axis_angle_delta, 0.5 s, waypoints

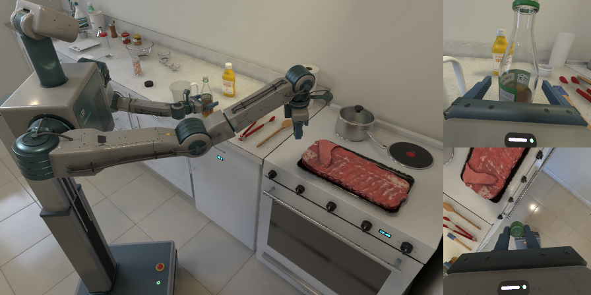R 817 -37 1227, 12 8 -99, -9 -99 -9, 30. L 514 587 1007, 76 64 -9, 64 -76 0, 110. Camera 529 -861 1854, 2 77 -64, 100 -5 -3

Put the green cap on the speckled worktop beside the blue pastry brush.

right position: 0.2 0.2 -0.4; rotation: 0.39 -0.06 -0.92 3.7; gripper: 0.1
left position: -6.3 -6.7 1.2; rotation: -0.27 -0.79 -0.56 2.0
